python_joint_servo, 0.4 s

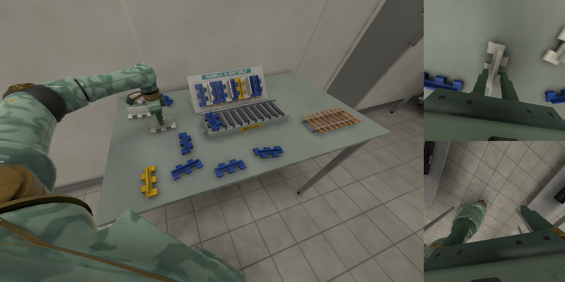R joints 124 85 -94 109 154 -140 80, 383 -457 1100, 1 0 -100, 0 -100 0, 110. L joints 84 66 -83 79 116 -99 -2, 509 478 902, 1 -1 -100, 71 71 0, 28. Torso joints 306. Base. Head 26 49. Camera 149 34 1339, 59 29 -75, 44 -90 0
right.servo_j([2.173, 1.478, -1.648, 1.903, 2.684, -2.450, 1.399])
right.gripper.move(0.110)
left.servo_j([1.462, 1.151, -1.445, 1.378, 2.023, -1.725, -0.033])
left.gripper.move(0.028)
torso.move(0.306)
base.move(0.000, 0.000, 0.000)
head.move(0.451, 0.848)

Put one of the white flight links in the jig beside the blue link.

left.servo_j([1.461, 1.150, -1.443, 1.378, 2.023, -1.728, -0.040])
left.gripper.move(0.000)
